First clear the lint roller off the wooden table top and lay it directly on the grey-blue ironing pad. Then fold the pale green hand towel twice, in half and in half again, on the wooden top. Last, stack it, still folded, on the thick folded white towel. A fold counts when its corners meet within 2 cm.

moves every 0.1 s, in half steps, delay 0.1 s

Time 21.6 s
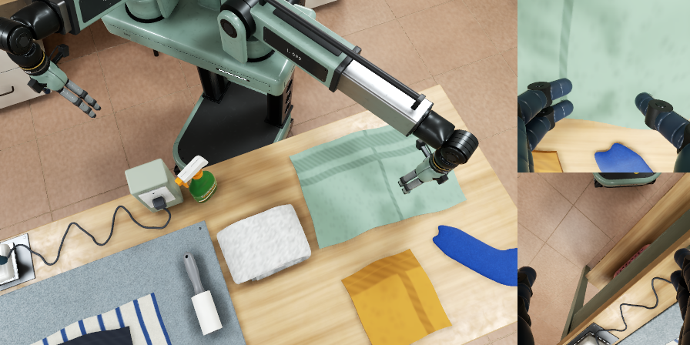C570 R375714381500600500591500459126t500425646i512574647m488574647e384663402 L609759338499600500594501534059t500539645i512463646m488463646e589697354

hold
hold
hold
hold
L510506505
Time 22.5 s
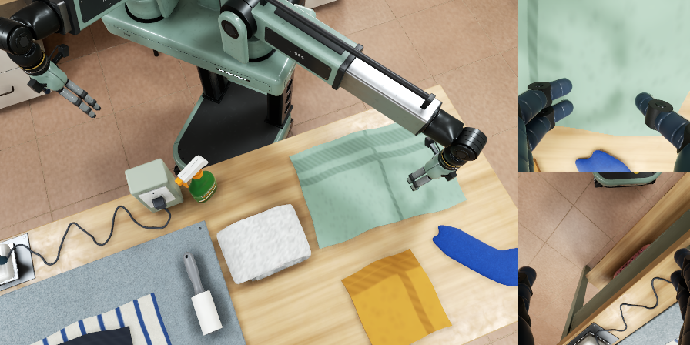C570 R374714381500600500591500459126t500425646i512574647m488574647e384663402 L616764341500600500594500534059t500539645i512463646m488463646e595700356

L540550514
L525546509
L516540507
L505526502
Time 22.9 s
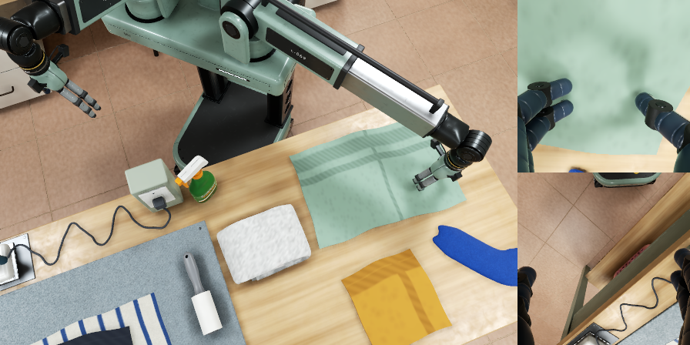C570 R375714381500600500591500458126t500425646i512574647m488574647e384663402 L623772343499600500594501535059t500539645i512463646m488463646e603708358

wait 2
Li500500501
Lm500500501
Lt500502501
L500508500
L500506500
L500504500
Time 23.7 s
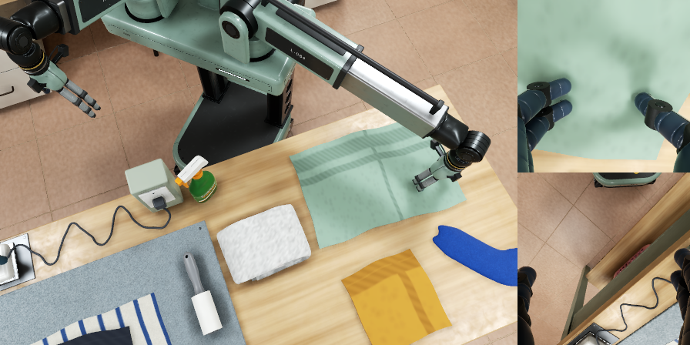C570 R374714381500600500591500459126t500425646i512574647m488574647e384663402 L624773343499600499594501535059t500538645i512462647m488462647e603710358

hold
L507502502t500503501
L520502501
L533502502m500501500
L542502503i500501500
L546502503m500502500
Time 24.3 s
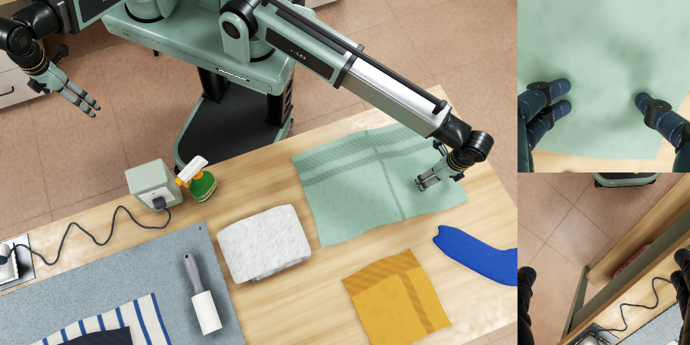C570 R374714381500600500591500459126t500425646i512574647m488574647e384663402 L626773344499600500594501535060t500538646i512461647m488461647e606709358

L548502502t500504500
L548502502i500501500
L544502502
L533502502i500501500
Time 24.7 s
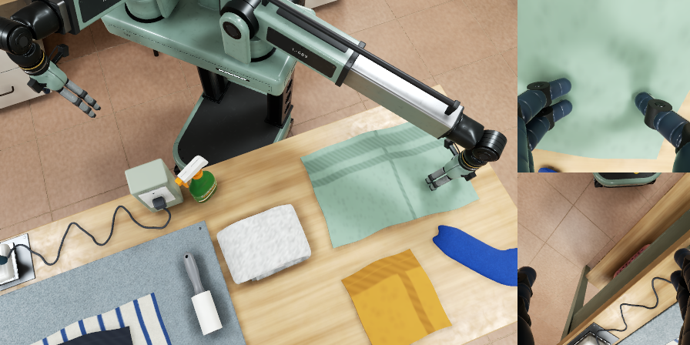C570 R374714381500600500591500459126t500425646i512574647m488574647e384663402 L634773344499600500594501535060t500539646i512462647m488462647e613710358

L520502501t500503500
hold
hold
Lt500503500
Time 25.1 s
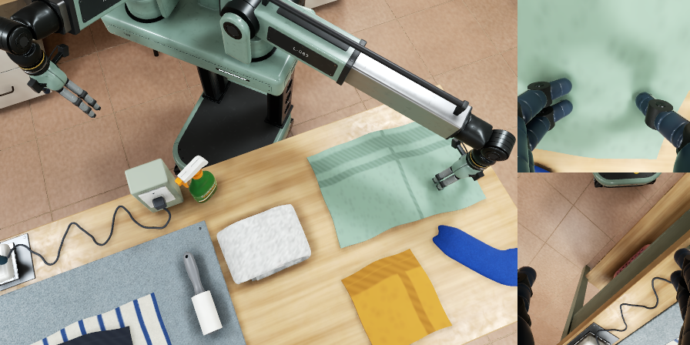C570 R374714381500600500591500459126t500425646i512574647m488574647e384663402 L638773344499600500594501535060t500539646i512462647m488462647e617710357

hold
L500498500t500496500i500506500m500507500
L500486504t500489500i500512500m500512500
L500468511t500488500i500512500m500512500
L497452531t500488500i500511500m500511500
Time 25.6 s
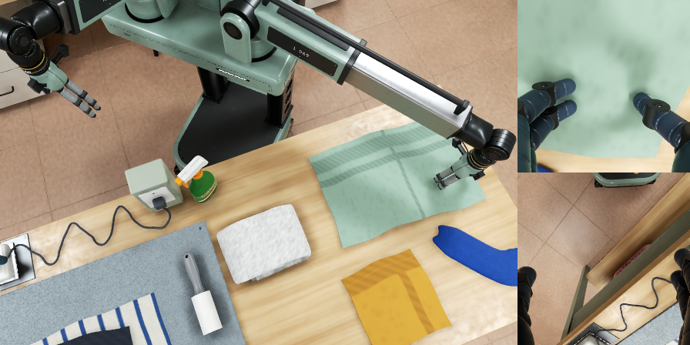C570 R375714381500600500591500459126t500425646i512574647m488574647e384663402 L638772345499600500594501535048t500534646i512468647m488469647e617709358

L496444555t500494499i500505499m500506499
L493456587501502497500t500482494i500514496m500514496
L494474610t500495499i500504499m500504499
L493490623t500489497i500509498m500509498
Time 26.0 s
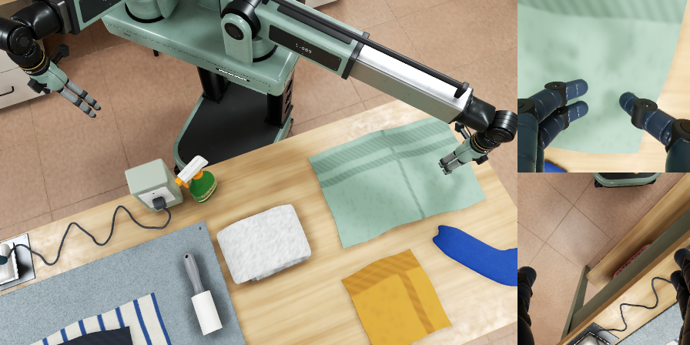C570 R374714381500600500591500459126t500425646i512574647m488574647e384663402 L638765355500600500594500535022t500519643i512480645m488480645e616702365

L494496627500502500500t500507503i500495502m500495502
L494498627
L493498625502504499500
L492502615
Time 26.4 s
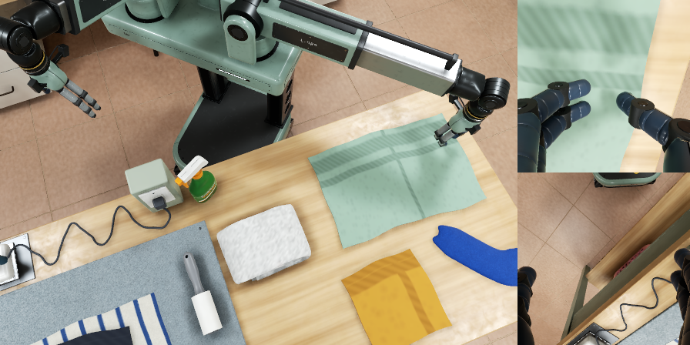C570 R374714381500600500591500458126t500425646i512574647m488574647e384663402 L637764377501600500594500534026t500522645i512479646m488479646e614701384

L492508600
L494524573
L497538546
L497544520
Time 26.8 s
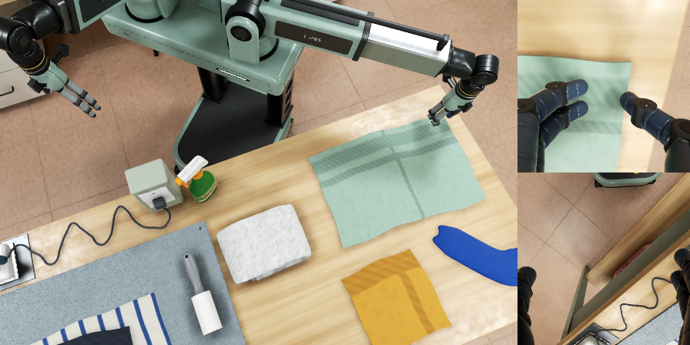C570 R374714381500600500591500459126t500425646i512574647m488574647e384663402 L636767393501600500595499532029t500524645i512477646m488477647e612703399

L498540507
L498528501
hold
hold
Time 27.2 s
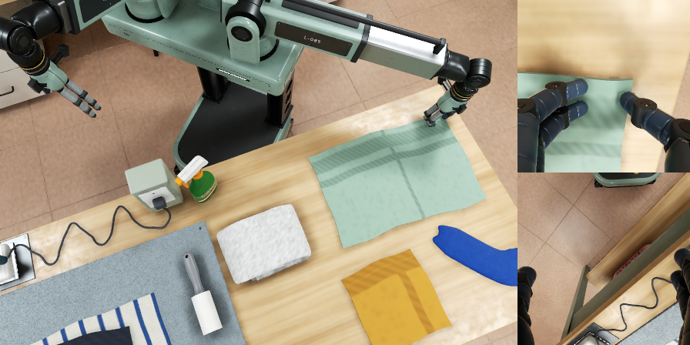C570 R375714381500600500591500459126t500425646i512574647m488574647e384663402 L636773394501600500595499532029t500524645i512477646m488477647e612709401

hold
hold
L500502500
L500504500
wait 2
Lt500493498i500506499m500506499
L497506499t500485495i500511497m500512497
Lt500479492i500516495m500516495
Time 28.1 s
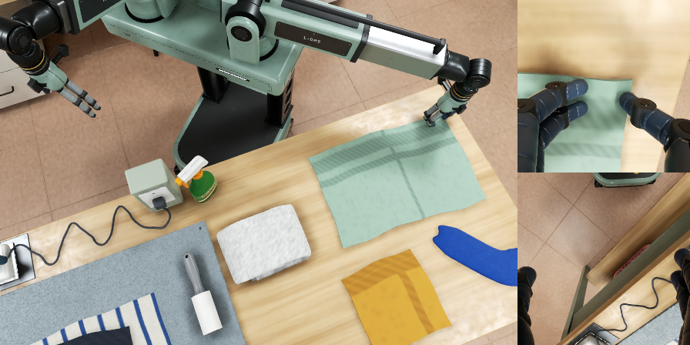C570 R374714381500600500591500459126t500425646i512574647m488574647e384663402 L636773394501600500595499532025t500521645i512479646m488479646e612709401

Lt500484494m500513496
Lt500493499i500506499m500507499
Lt500501503i500502501m500502501
L500504500t500504503i500500501m500500501
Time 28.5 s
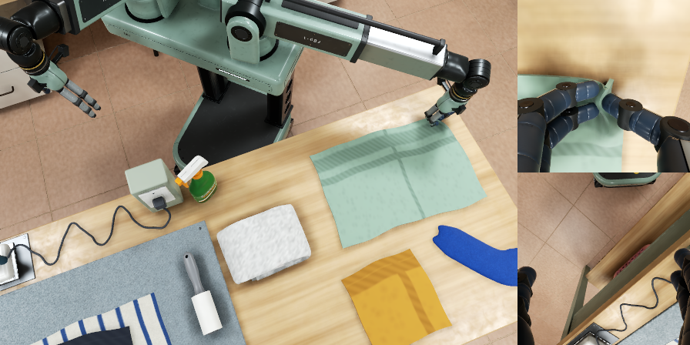C570 R374714381500600500591500459126t500425646i512574647m488574647e384663402 L636774394501600500595499532002t500507640i512488644m488489644e612710401

Lt500504503i500500501m500499501
Lt500504502m500499501
Lt500503502i500499501m500499501
Lt500503502m500498502
Lt500505502i500496502m500496502
Lt500499500i500499501m500499501
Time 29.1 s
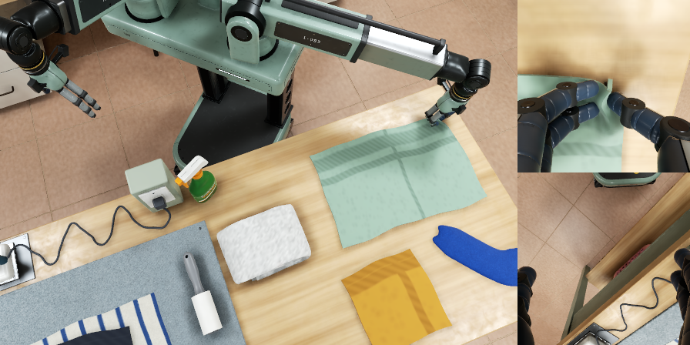C570 R374714381500600500591500459126t500425646i512574647m488574647e384663402 L636774394501600500595499532007t500512644i512487645m488489645e612710401

L497506499t500494498i500503500m500503500
Lt500491497i500505499m500504499
Lt500490496i500507498m500506498
Lt500482491i500513495m500512495
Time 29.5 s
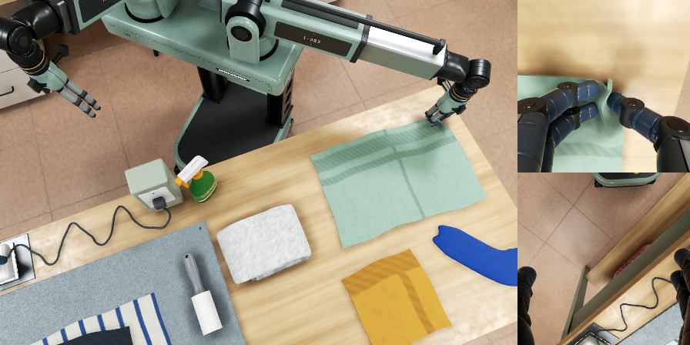C570 R374714381500600500591500459126t500425646i512574647m488574647e384663402 L636774394501600500595499532004t500511644i512489644m488490644e612710401

L500504500t500477487i500517493m500517493
Lt500478487m500517493
Li500516493
Lt500478487m500517493
Li500516493
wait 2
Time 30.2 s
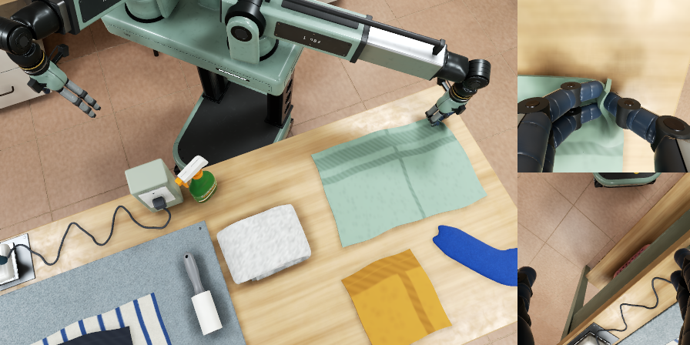C570 R374714381500600500591500459126t500425646i512574647m488574647e384663402 L636774394501600500595499532000t500508643i512491644m488491644e612710401

L495488498502500495500
L488472496504500488500
L476446492506500478500i500517492
L461428488510500470500m500517492
L443418482510500466500
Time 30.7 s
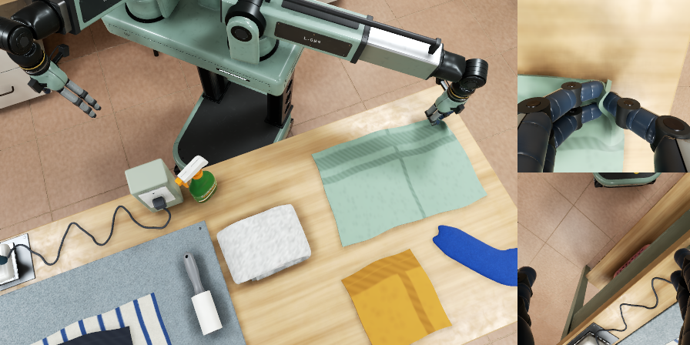C570 R375714381500600500591500459126t500425646i512574647m488574647e384663402 L635770394507600502594493532000t500507643i512492644m488492644e607707400

L430422476510500466500m500517492
L419428474511500468500
L411436471509500468500
L406444468510500470500
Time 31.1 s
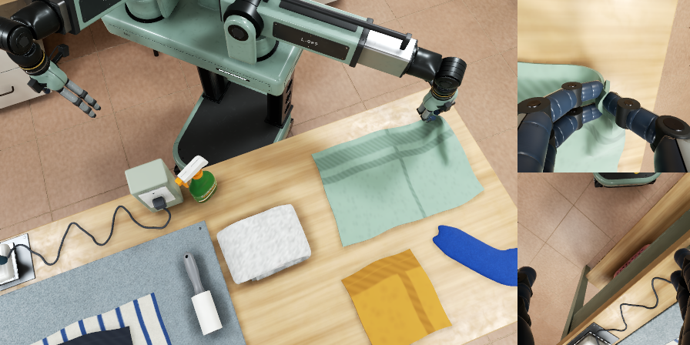C570 R374714381500600500591500459126t500425646i512574647m488574647e384663402 L625757391526596508591473531000t500508643i512492644m488492644e586698395

L403452467509500475500
L403458465517496483500
L400466464522492491500
L402474463528486495500
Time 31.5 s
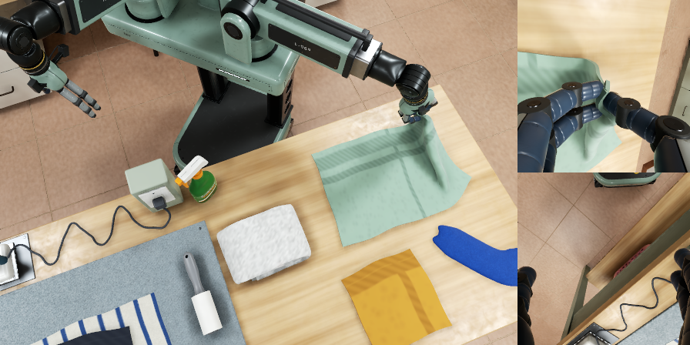C570 R374714381500600500591500459126t500425646i512574647m488574647e384663402 L609748385541590514585457529000t500508643i512492644m488492644e563693390

L402480463531482496500
L404486465531482492500
L404490465530482488500
L408496468528484483500
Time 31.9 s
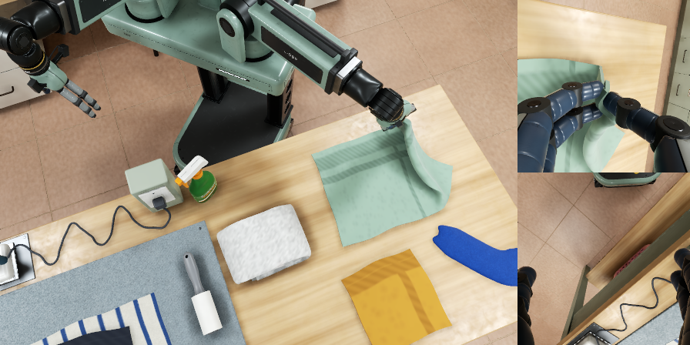C570 R374714381500600500591500459126t500425646i512574647m488574647e384663402 L592745380542585533581449529000t500508643i512492644m488493644e549693377

L410500469526486479500t500477486
L415506469524490473500
L417510470521494470500
L420514471517496467500
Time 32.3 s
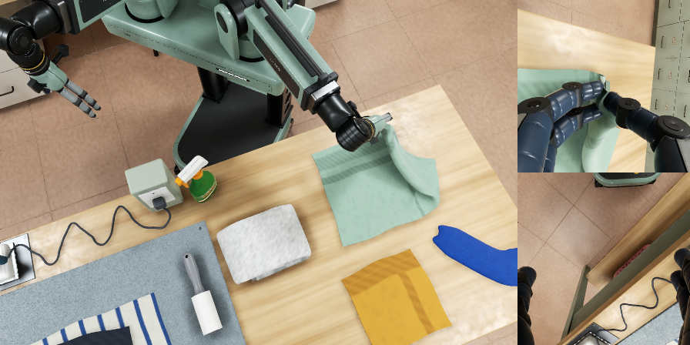C570 R374714381500600500591500459126t500425646i512574647m488574647e384663402 L577744374548573549571435526000t500508643i512492644m488493644e534698366

L421518475515500466500
L424522476513502467500
L427528477508506467500
L426536475504510473500
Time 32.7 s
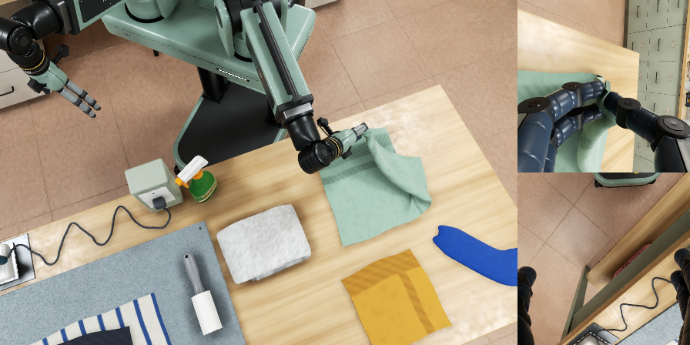C570 R374714381500600500591500459126t500425646i512574647m488574647e384663402 L564747370561556556557420519000t500508643i512493644m488493643e518708359

L424548476498512479500
L427562479495514487500
L437572482491516493500
L454568488492514497500
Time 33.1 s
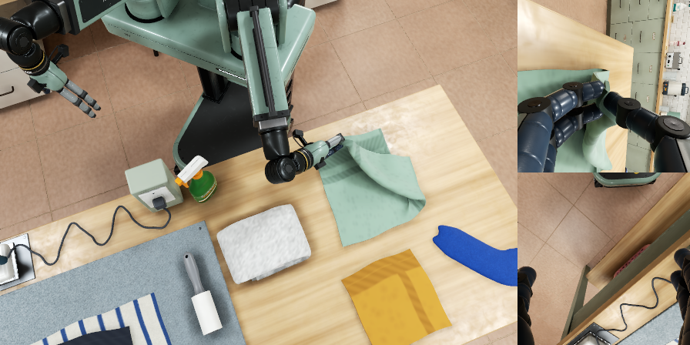C570 R374714381500600500591500459126t500425646i512574647m488574647e384663402 L551754366572546552545412515000t500508643i512493644m488493643e504719358

L471556492492512501500
L486536497
L493516498
hold
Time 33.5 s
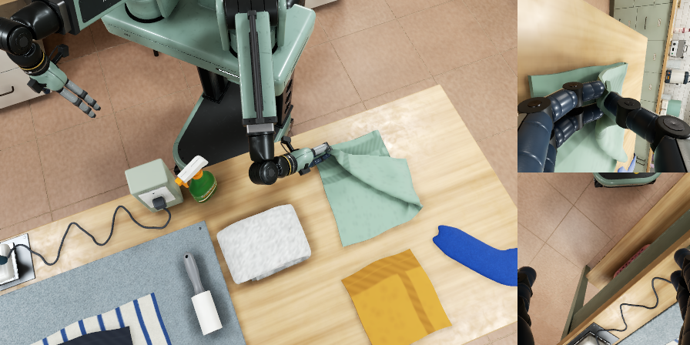C570 R374714381500600500591500459126t500425646i512574647m488574647e384663402 L545765364576547544545412516000t500508643i512493644m488493643e497726360

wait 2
Lt500477486i500515493m500516493
Lt500485491i500509496m500509496
Lt500500499i500497501m500497501
Lt500512502i500488503m500488503
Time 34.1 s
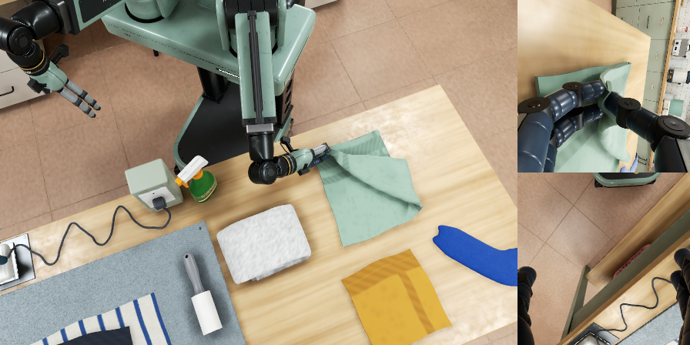C570 R374714381500600500591500459126t500425646i512574647m488574647e384663402 L545766364576548544546413516000t500508643i512493644m488493644e497726360

Lt500513502i500487503m500486503
Lt500514502i500487502m500487502
Lt500506501i500494501m500494501
Lt500501500i500499500m500499500
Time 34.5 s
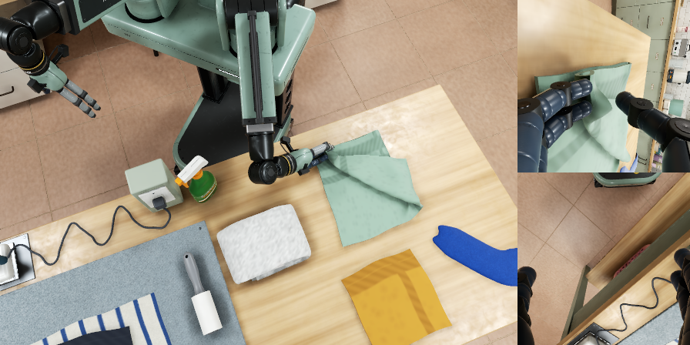C570 R374714381500600500591500459126t500425646i512574647m488574647e384663402 L545766364576548544546413516024t500522645i512480647m488480646e497726360

L497496499t500502500i500498500m500498500
L492484497501498497500
L484468493t500506500i500494500m500494500
L482452492503496501500t500506500i500494500m500494500
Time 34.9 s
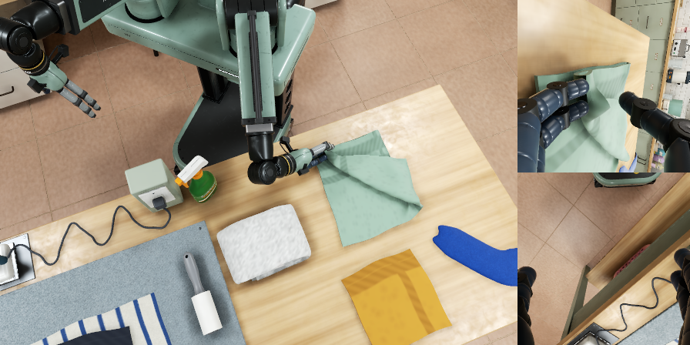C570 R374714381500600500591500459126t500425646i512574647m488574647e384663402 L544764364576547544545412516029t500524645i512478647m488478646e497726360

L484446491502494506500
L497450493502490516500
L515460494498488529500
L528466495496488538500
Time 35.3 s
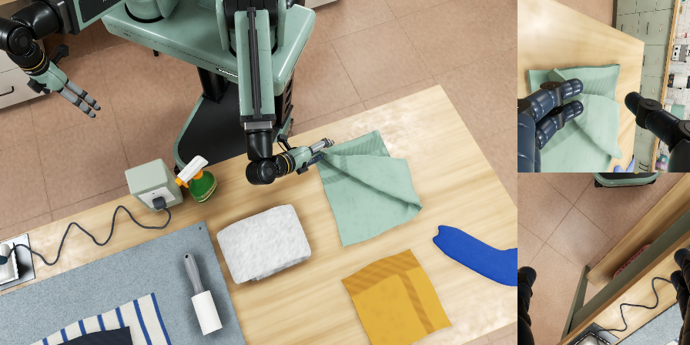C570 R374714381500600500591500459126t500425646i512574647m488574647e384663402 L542756362572551547549415517039t500529645i512472647m488472647e496719358

L533468498493488543500
L533470498490492547500
L532472498488496546500
L532472498485498544500
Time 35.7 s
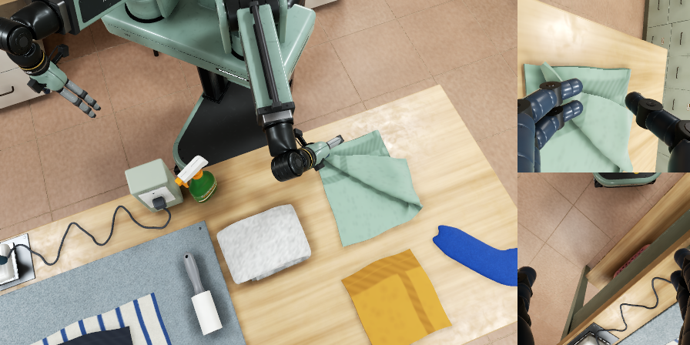C570 R374714381500600500591500459126t500425646i512574647m488574647e384663402 L547751362553570549569431524040t500529645i512472647m488472647e508707356

L530474499483500543500
L535478497480504542500
L542484498477506539500
L561492497471510535500
